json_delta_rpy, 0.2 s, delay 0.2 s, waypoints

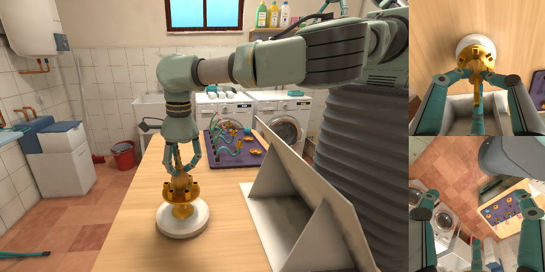R 361 -128 571, 0 0 -100, 0 100 0, 142, tips 0 -82 147, 71 41 147, -71 41 147. L 170 724 173, 3 2 -100, 100 -2 3, 18, tips 0 17 146, 18 -9 146, -12 -4 144. Base. Camera -266 885 452, 82 -44 -38, -48 -88 -2

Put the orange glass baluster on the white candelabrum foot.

{"right": {"position": {"x": -0.5, "y": 2.1, "z": -0.1}, "rotation": {"roll": -0.1, "pitch": 0.0, "yaw": 0.0}}, "left": {"position": {"x": -0.4, "y": 3.1, "z": 0.9}, "rotation": {"roll": -0.2, "pitch": 0.3, "yaw": -0.6}, "grip": 0.02, "thumb": {"thumb_x": 0.0, "thumb_y": -4.0, "thumb_z": -2.0}, "index": {"index_x": -4.0, "index_y": 3.0, "index_z": -2.0}, "middle": {"middle_x": 3.0, "middle_y": 1.0, "middle_z": -2.0}}, "base": {"forward": 0.1, "left": 0.3, "turn_left": 0.0}}
